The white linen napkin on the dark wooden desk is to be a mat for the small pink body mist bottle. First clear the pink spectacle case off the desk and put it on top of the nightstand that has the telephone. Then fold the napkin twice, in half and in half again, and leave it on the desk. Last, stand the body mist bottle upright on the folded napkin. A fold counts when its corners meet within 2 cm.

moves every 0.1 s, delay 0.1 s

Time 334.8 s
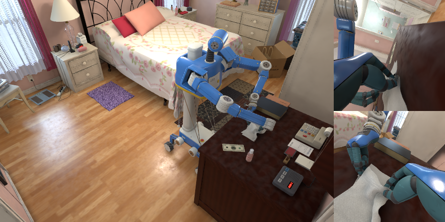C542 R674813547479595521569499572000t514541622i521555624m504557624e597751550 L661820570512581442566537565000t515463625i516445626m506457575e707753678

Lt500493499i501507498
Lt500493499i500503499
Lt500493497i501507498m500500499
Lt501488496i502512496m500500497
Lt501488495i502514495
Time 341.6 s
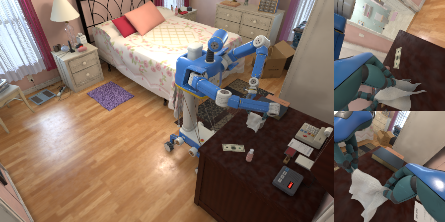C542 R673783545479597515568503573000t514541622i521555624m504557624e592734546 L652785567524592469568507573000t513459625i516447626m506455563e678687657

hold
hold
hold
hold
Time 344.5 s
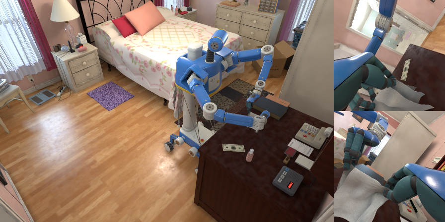C542 R672784545527585545565449557000t514541622i521555624m504557624e570757538 L653785567496587450570538560000t514460625i516447626m506455563e702715672

hold
hold
hold
hold
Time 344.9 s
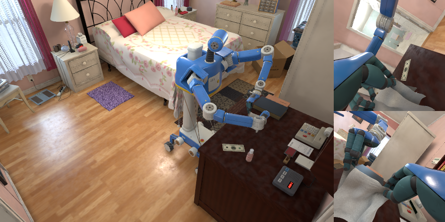C542 R672784545528584546564448557000t514541622i521555624m504557624e570757538 L653785567495587450570539560000t514460625i516447626m506455563e702715672

hold
hold
hold
hold
hold
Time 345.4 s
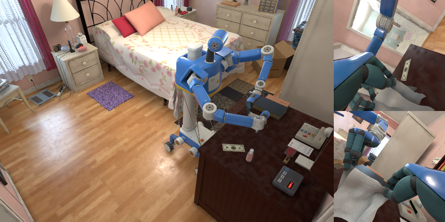C542 R672784545528584546564448557000t514541622i521555624m504557624e570757538 L653785567495587450570539560000t514460625i516447626m506455563e702715672

hold
R501499502499500502500 L500498502501500499500
R503498504497499504500 L501498503503499497500
R505497506494499507500 L502499505505498495500
R506497507491498510500 L503499506507496493500
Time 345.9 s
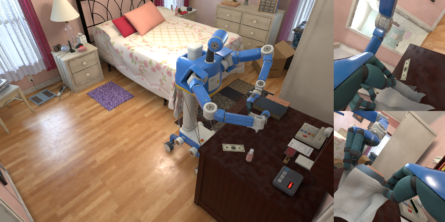C542 R673784545526586544565451558000t514541622i521555624m504557624e571756538 L653785567497588452570536561000t514460625i516447626m506455563e701713671

R507498508490497512500 L504498507508495492500
R507497509490497512500 L504498507509496491500
R508497509489498512500 L505498507510495490500
R507498508489498513500 L505498506509495490500
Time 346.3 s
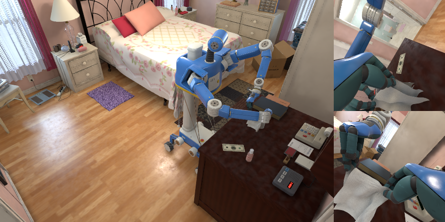C542 R675784548510594533569469566000t514541622i521555624m504557624e578749540 L655785570509592461570522568000t514460625i516447626m506455563e693699667

R507498508489497513500 L503499506508496491500
R507498509490497512500 L503501505507497493500
R507499508491497511500 L502504503504497496500
R505501505492498509500 L500507501502498498500
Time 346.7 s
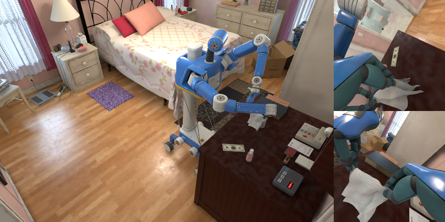C542 R677784550494598521570489571000t514541622i521555624m504557624e588742544 L657785572521594472568506573000t513459625i516447626m506455563e679685661

R503505503495499506500 L498511499
R500509501 L496512498
R496512498499500501500 L494511496
R494512496 L492509494
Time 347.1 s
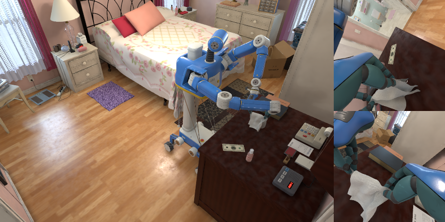C542 R679786551482598511569504573000t514541622i521555624m504557623e594740547 L658790572524594475566502575000t513459625i516447626m506455563e678687658

R492511494 L491508493
R491510493 L490507493
R489508491e495502496 L490505492
R488506491 L490504492
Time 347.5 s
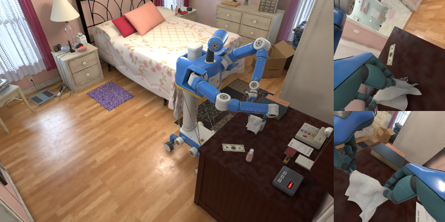C542 R676792549482598511569504573000t514541622i521555624m504557623e592743546 L655794569524594475566502575000t513459625i516447626m506455563e678690653

R489505491 L491505493
R490507492 L493507495
R493509495 L495508497
R496509498 L497508498
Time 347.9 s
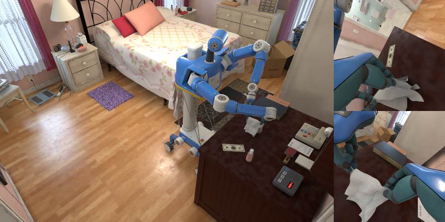C542 R672795544482598511569504573000t514541622i521555624m504557623e588744544 L651797565525594476566502575000t513459625i516447626m506455563e677693649

R498506500
L499501501
hold
hold
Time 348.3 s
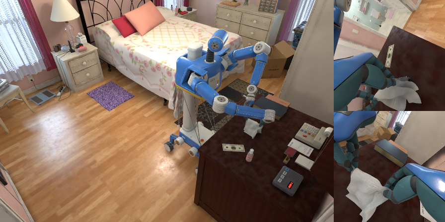C542 R671798543482598511569504573000t514541622i521555624m504557624e587746543 L650799564524594475566502575000t513459625i516447626m506455563e678695647

hold
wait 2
R501498501
hold
hold
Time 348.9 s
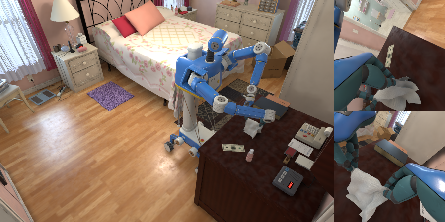C542 R671798544482598511569504573000t514541622i521555624m504557623e588746544 L650799565524594475566502575000t513459625i516447626m506455563e678695647

hold
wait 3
R503499505 L503499505
R506501508 L507501508e504500504
R508503509 L508503510e506503504
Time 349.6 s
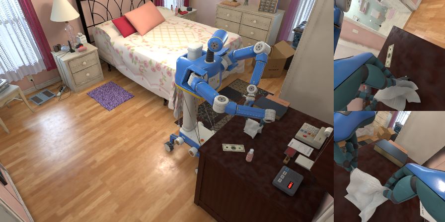C542 R672798544482598511568504573000t514541622i521555624m504557623e588746544 L651799565524594475566502575000t513459625i516447626m506455563e678695648

R507505508 L507505509
R504508506 L504508505
R501511503 L501511502
R497511499 L498511499
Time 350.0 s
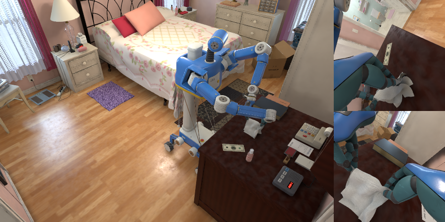C542 R674801547482598511569504573000t514541622i521555624m504557623e591747545 L654802568524594475566503575000t513459625i516447626m506455563e681697649

R496509498 L496509498
R497505499 L497505499
hold
hold
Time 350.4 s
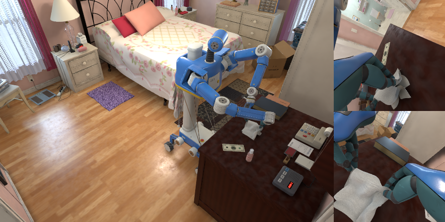C542 R673805546482598511569504573000t514541622i521555624m504557623e590749545 L653806567524594475566502575000t513459625i516447626m506455563e682700647

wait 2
L499499501
hold
R497496499500500499500 L500498502498501503500
R495494497500500497500 L501496503495503506500
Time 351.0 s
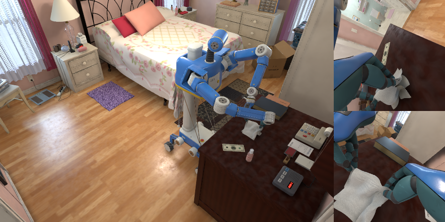C542 R673805546482598511569504573000t514541622i521555624m504557623e590749545 L653806567524594475566502575000t513459625i516447626m506455563e682700647

R494493496500500496500 L502496504493504508500
R494492496500500496500 L503496504492505509500
R493492496500500497500 L503496504492504509500
R494494496500500497500 L502496503493504508500
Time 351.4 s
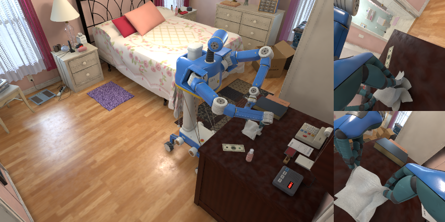C542 R672803544487599511569501573000t514541622i521555624m504556623e586749543 L653805567513593467569515571000t513459625i516447626m506455563e694710656

R496496497 L501497503496503505500
Rm500498500
L499498501500500501500
Rt502510497
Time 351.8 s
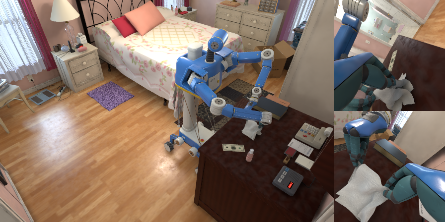C542 R670802543489599511569499573000t515541622i521556624m504556623e583749542 L654804568505592460570525567000t513459625i516447626m506455563e700718663

Ri499493498
Rm500498499
Rm500497499
Rt502505498i500496498m500500499 L498499501
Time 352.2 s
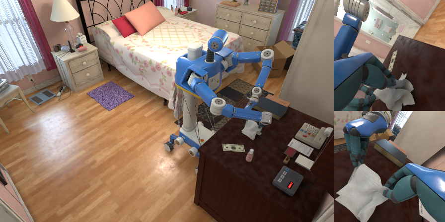C542 R670802543489599511569499573000t515541623i521556624m504556624e583749542 L654804568505592460570526567000t513459625i516447626m506455563e700719663

R499498501t501495500i500504500m500506501
Rt500487501i501509500m500510501
Rt500486502i500510501
hold
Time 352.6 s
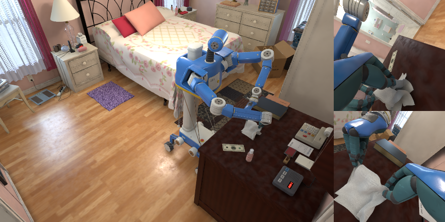C542 R670802543489599511569499573008t516537623i521560624m504561625e583749542 L653804568504592460570525567000t513460625i516447626m506455563e700719663

hold
Rt500499500
hold
hold
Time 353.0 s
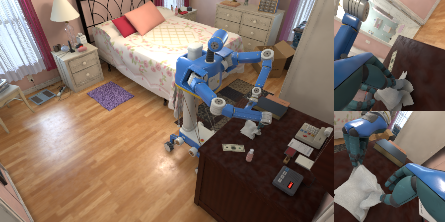C542 R670802543489599511569499573024t515527625i521567625m504566625e583749542 L653804568505592460570525567000t513460625i516447626m506455563e700719662

hold
hold
R498492499e501493500
R495485498
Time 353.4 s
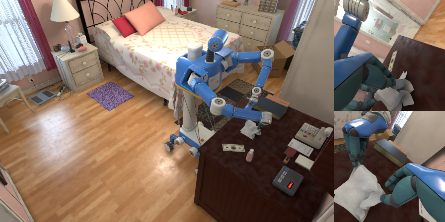C542 R670802543489599511569499573024t515528624i521567625m504566625e583749542 L654804568505592460570525567000t513460625i516447626m506455563e700719662

R491480496500501499500
R487482497500502498500
R481489496502505494500
R476498498504507491500
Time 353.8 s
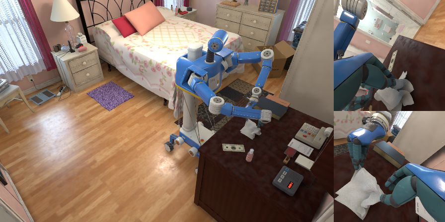C542 R667795541491599511570498572024t515528624i521567625m504566625e579745540 L654804568505592460570525567000t513460625i516447626m506455563e700719663

R471505499505509488500
R469508501505509487500
R469510505505510486500
R472513511505510486500
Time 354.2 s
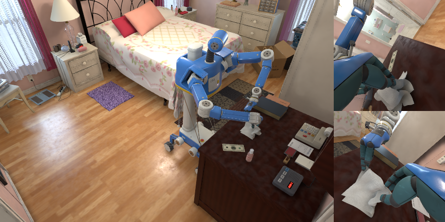C542 R657797541508598517576483563024t515528624i521567625m504566625e558749535 L654804568505592460570525567000t513460625i516447626m506455563e700719663

R475518520505510486500
R478521527505509487500e454517508
R485524528504508489500e468516508
R492525526503506491500
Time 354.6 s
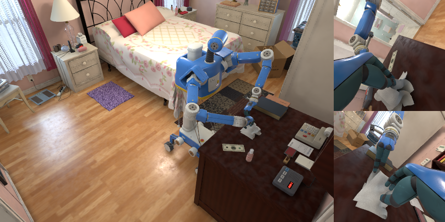C542 R648804548529593521579464550024t515528624i521567625m504566625e536756536 L653804568505592461570525567000t513460625i516447626m506455563e700719663

R500522518502503495500
R504516510
R504508505
R501502503
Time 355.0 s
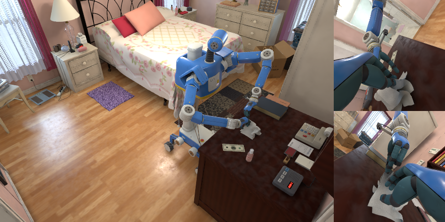C542 R646812555538590522578456544024t515528624i521567625m504566625e531762539 L653804568505592460570525567000t513460625i516447626m506455563e700719662

hold
hold
R497504504
R495509506
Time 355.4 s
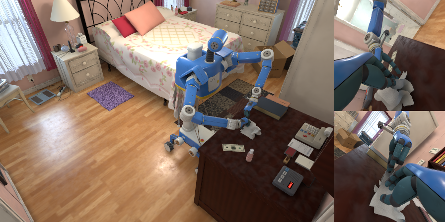C542 R647814555538590522578456544024t515528624i521567625m504566625e532763539 L653804568505592460570525567000t513460625i516447626m506455563e700719662

R495511506
R497509504
R498509502
R499508501
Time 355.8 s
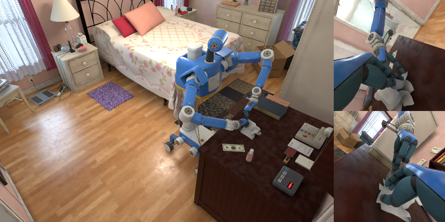C542 R645818557538590522578456544024t515528624i521567625m504566625e530765540 L653804568505592460570525567000t513460625i516447626m506455563e700719662

R500504501
hold
hold
hold
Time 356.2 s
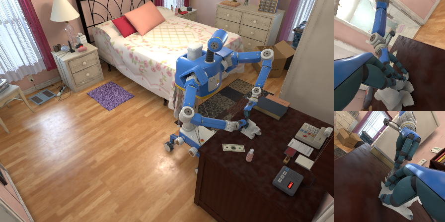C542 R645820557538590522578456544023t515529624i521567625m504566625e530767540 L653804568505592460570525567000t513460625i516447626m506455563e700719662

R499501500t499498500 L501497501
R498501499t499497501 L500495501
R497501498 L500493501
R497500498 L500493501
R496500498t499495501 L500494501
